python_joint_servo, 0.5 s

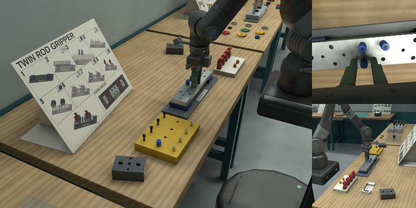R joints -40 34 109 0 37 39, 394 193 63, 0 0 -100, 1 -100 0, 26. Torso joints 501. Base. Camera 53 1173 616, 39 -75 -53, -88 -47 1
arm.servo_j([-0.692, 0.599, 1.894, -0.001, 0.646, 0.686])
arm.gripper.move(0.026)
torso.move(0.501)
base.move(0.000, 0.000, 0.000)

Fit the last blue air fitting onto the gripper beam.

arm.servo_j([-0.708, 0.548, 1.869, -0.001, 0.724, 0.701])
